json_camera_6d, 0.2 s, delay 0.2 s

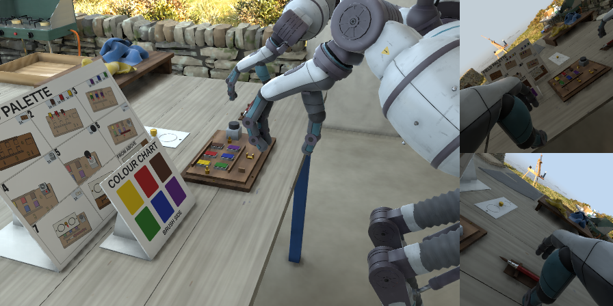R 65 -184 1352, 1 88 48, -95 -15 27, 94, tips 22 2 153, 30 116 154, 6 115 154. L 104 -21 768, 1 88 48, 93 17 -34, 59, tips 21 -18 153, 30 -98 155, 6 -98 155. Base. Camera 540, -1 -88 -48
{"right": {"position": [0.065, -0.184, 1.352], "rotation": [-0.311, 0.459, -0.832, -0.950, -0.145, 0.275], "gripper": 0.094, "thumb": [0.022, 0.002, 0.153], "index": [0.030, 0.116, 0.154], "middle": [0.006, 0.115, 0.154]}, "left": {"position": [0.104, -0.021, 0.768], "rotation": [0.380, -0.444, 0.812, 0.925, 0.171, -0.339], "gripper": 0.059, "thumb": [0.021, -0.018, 0.153], "index": [0.030, -0.098, 0.155], "middle": [0.006, -0.098, 0.155]}, "base": [0.000, 0.000, 0.000]}

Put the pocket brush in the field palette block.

{"right": {"position": [0.066, -0.179, 1.354], "rotation": [-0.311, 0.459, -0.832, -0.950, -0.146, 0.275], "gripper": 0.079, "thumb": [0.021, 0.008, 0.153], "index": [0.030, 0.106, 0.154], "middle": [0.006, 0.107, 0.154]}, "left": {"position": [0.104, -0.021, 0.768], "rotation": [0.380, -0.444, 0.812, 0.925, 0.171, -0.339], "gripper": 0.060, "thumb": [0.022, -0.018, 0.153], "index": [0.030, -0.098, 0.155], "middle": [0.006, -0.098, 0.155]}, "base": [0.000, 0.000, 0.000]}
